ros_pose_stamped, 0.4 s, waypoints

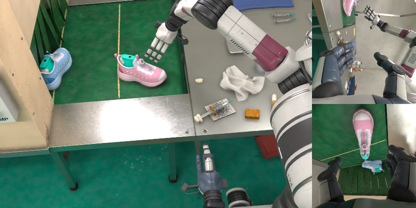R 486 -682 208, 46 -16 -87, 34 94 0, 114, tips 0 -67 145, 23 65 147, 0 65 147, -23 64 147. L 347 -146 197, 0 -100 0, 0 0 100, 50, tips 0 35 145, 23 -33 147, 0 -33 147, -23 -33 147. Camera 483 502 1322, 2 -62 -79, -100 5 -6
right_pose: {position: {x: 0.4860, y: -0.6821, z: 0.2079}, orientation: {x: 0.167, y: 0.954, z: -0.043, w: 0.247}}
right_gripper: {position: 0.1138}
right_thumb: {thumb_x: 0.0000, thumb_y: -0.0668, thumb_z: 0.1450}
right_index: {index_x: 0.0230, index_y: 0.0652, index_z: 0.1466}
right_middle: {middle_x: 0.0000, middle_y: 0.0646, middle_z: 0.1468}
right_ring: {ring_x: -0.0230, ring_y: 0.0643, ring_z: 0.1468}
left_pose: {position: {x: 0.3470, y: -0.1460, z: 0.1968}, orientation: {x: 0.707, y: 0.000, z: 0.002, w: 0.707}}
left_gripper: {position: 0.0497}
left_thumb: {thumb_x: 0.0000, thumb_y: 0.0346, thumb_z: 0.1446}
left_index: {index_x: 0.0230, index_y: -0.0326, index_z: 0.1466}
left_middle: {middle_x: 0.0000, middle_y: -0.0328, middle_z: 0.1468}
left_ring: {ring_x: -0.0230, ring_y: -0.0329, ring_z: 0.1466}

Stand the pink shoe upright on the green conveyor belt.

right_pose: {position: {x: 0.4819, y: -0.6810, z: 0.2138}, orientation: {x: 0.167, y: 0.954, z: -0.042, w: 0.245}}
right_gripper: {position: 0.1140}
right_thumb: {thumb_x: 0.0000, thumb_y: -0.0667, thumb_z: 0.1451}
right_index: {index_x: 0.0230, index_y: 0.0649, index_z: 0.1467}
right_middle: {middle_x: 0.0000, middle_y: 0.0646, middle_z: 0.1465}
right_ring: {ring_x: -0.0230, ring_y: 0.0646, ring_z: 0.1467}
left_pose: {position: {x: 0.3471, y: -0.1460, z: 0.1968}, orientation: {x: 0.708, y: 0.000, z: 0.002, w: 0.706}}
left_gripper: {position: 0.0503}
left_thumb: {thumb_x: 0.0000, thumb_y: 0.0349, thumb_z: 0.1446}
left_index: {index_x: 0.0230, index_y: -0.0326, index_z: 0.1463}
left_middle: {middle_x: 0.0000, middle_y: -0.0323, middle_z: 0.1470}
left_ring: {ring_x: -0.0230, ring_y: -0.0333, ring_z: 0.1466}
